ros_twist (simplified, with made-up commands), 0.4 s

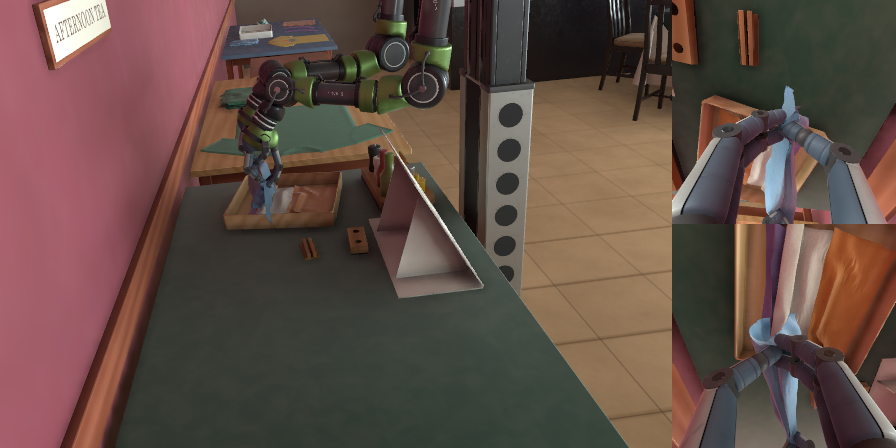R 526 -98 168, -1 0 -100, -100 -7 1, 0, tips 0 -11 142, 12 -2 146, -12 -6 143. L 510 88 169, -1 0 -100, 100 7 -1, 0, tips 0 7 143, 12 -6 145, -12 -6 145. Base. Camera 465 1612 743, -7 -90 -42, -99 12 -7

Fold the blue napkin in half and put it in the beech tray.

right_twist: {linear: {x: 0.000, y: 0.000, z: 0.000}, angular: {x: 0.00, y: 0.00, z: 0.00}}
right_gripper: {position: 0.000}
right_thumb: {thumb_x: 0.000, thumb_y: 0.000, thumb_z: 0.000}
right_index: {index_x: 0.000, index_y: 0.000, index_z: 0.000}
right_middle: {middle_x: 0.000, middle_y: 0.000, middle_z: 0.000}
left_twist: {linear: {x: 0.000, y: 0.000, z: 0.000}, angular: {x: 0.00, y: 0.00, z: 0.00}}
left_gripper: {position: 0.000}
left_thumb: {thumb_x: 0.000, thumb_y: 0.000, thumb_z: 0.000}
left_index: {index_x: 0.000, index_y: 0.000, index_z: 0.000}
left_middle: {middle_x: 0.000, middle_y: 0.000, middle_z: 0.000}
cmd_vel: {linear: {x: -0.002, y: -0.048}, angular: {z: -0.001}}
